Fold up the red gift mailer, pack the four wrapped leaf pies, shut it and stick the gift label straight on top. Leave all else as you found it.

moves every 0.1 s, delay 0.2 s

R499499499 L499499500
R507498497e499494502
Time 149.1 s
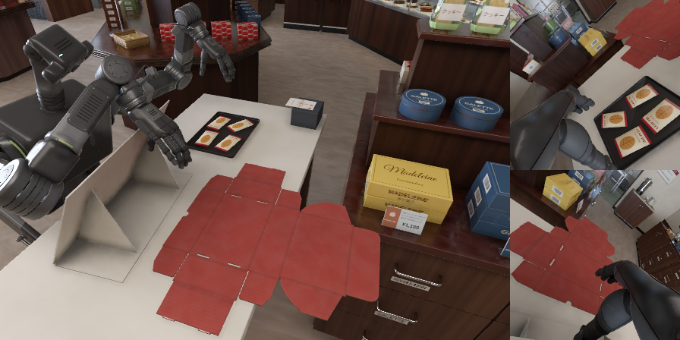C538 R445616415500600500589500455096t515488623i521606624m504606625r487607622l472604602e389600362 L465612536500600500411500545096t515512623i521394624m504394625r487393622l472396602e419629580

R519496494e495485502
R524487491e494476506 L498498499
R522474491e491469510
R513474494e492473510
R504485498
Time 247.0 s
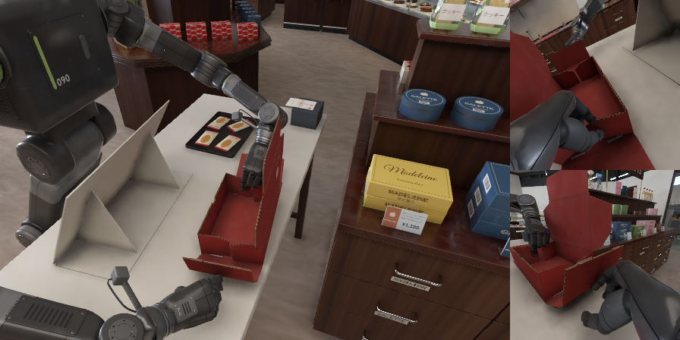C538 R473654346511571570592467520025t515519625i515574626m507544574r490540566l478539560e377598314 L494653425475597495520510598000t515460624i516448626m506455563r489459563l480461554e463595506

R502490511498486486500
R501490510498486485500
R502491509498488486500i501500500
R503492508498490486500
R503493507498491487500
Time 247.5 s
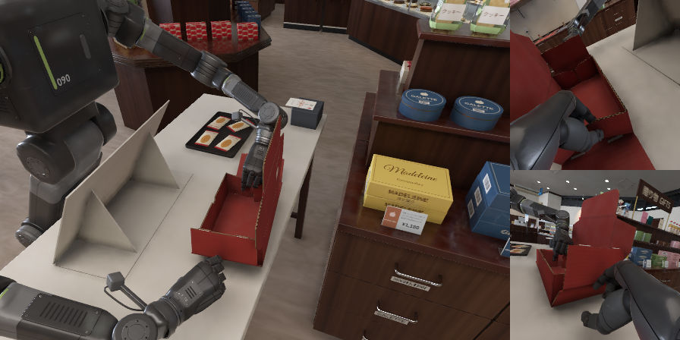C538 R474649351513571569574447541026t515519625i515576626m507544574r490540566l478539560e382601318 L494653425475597495520510598000t515460624i516448626m506455563r489459563l480461554e463595506

R503493507498491487500i500501500
R504493507498491487500
R505494508498491487500
R507494509498491486500
R509495511497491485500e517500507
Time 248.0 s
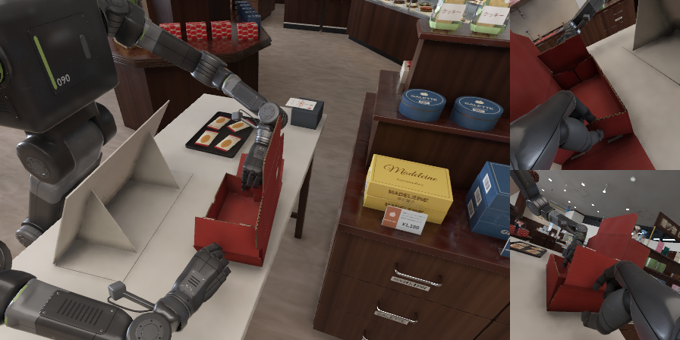C538 R476646354519570569551433554025t515519625i515574625m507544574r490540566l478539560e387602321 L494653425475597495520510598000t515460624i516448626m506455563r489459563l480461554e463595506

R510495512497491485500e519498507
R510496513497491485500
R512497517497491487500i499503501
R514500520496492491500
R510501517492494497500
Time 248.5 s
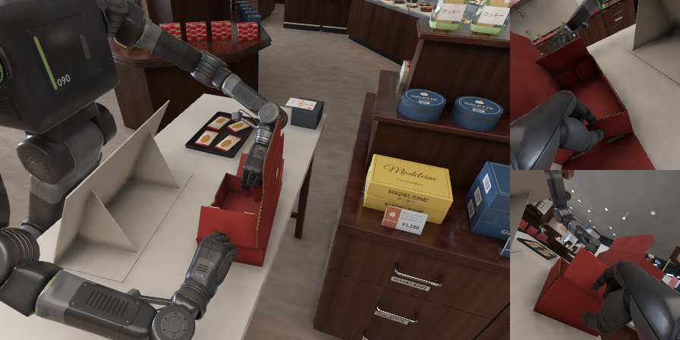C538 R481643360526567569522426564025t515519625i516574625m507544574r490540566l478539560e396603325 L494653425475597495520510598000t514460624i516448626m506455563r489459563l480461554e463595506

R505501510487497502500
R502501506483499505500
R501500505483499506500
R501500506483498506500i500499500
R501501506483498506500i500498499
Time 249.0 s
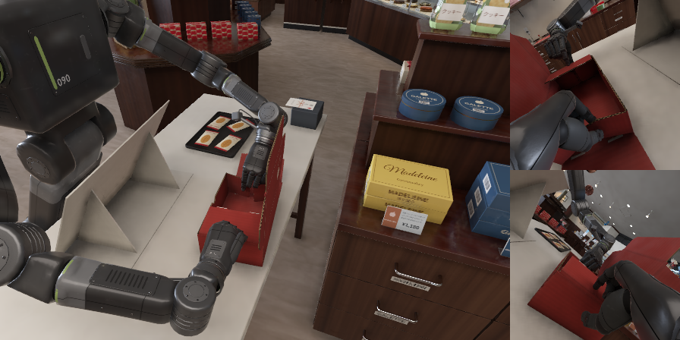C538 R485644365521580557515440579026t515519625i515577626m507544574r490540566l478539560e402600326 L494653425475597495520510598000t514460624i516448626m506455563r489459563l480461554e463595506

R501503506482499506500e505485491
R500506505482500506500e507485492
R500508504483500506500i501498500
R500509505483499506500
R500509505482499506500
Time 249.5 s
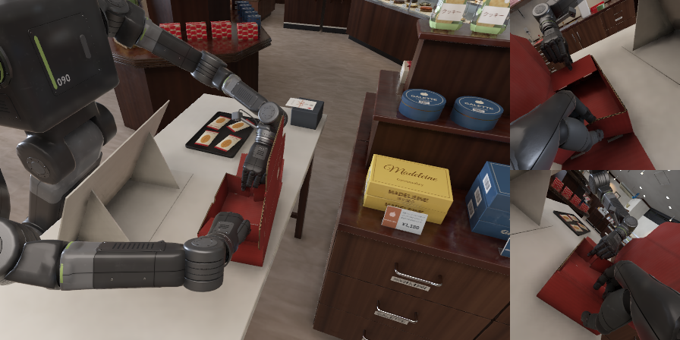C538 R485645367511595531518468593026t515519625i514576625m507544574r490540566l478539560e404593321 L494653425475597495520510598000t514460624i516448626m506455563r489459563l480461554e463595506

R500509504483500506500
R500506501488500504500i501497501
R500502500495500502500
Ri501497500
Ri500497500
